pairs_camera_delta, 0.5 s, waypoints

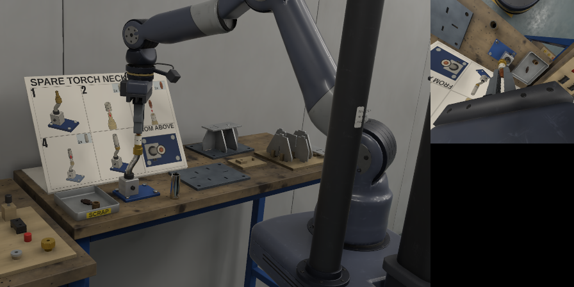R -187 -39 1242, -8 96 29, -1 29 -96, 10. Base. Camera 513, 8 -95 -29

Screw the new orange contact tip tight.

position x=+0 y=+0 z=-1 rotation rx=+0.1 ry=+0.0 rz=+0.0 grip=+15 | base forward=+0 left=+0 turn_left=+0.0
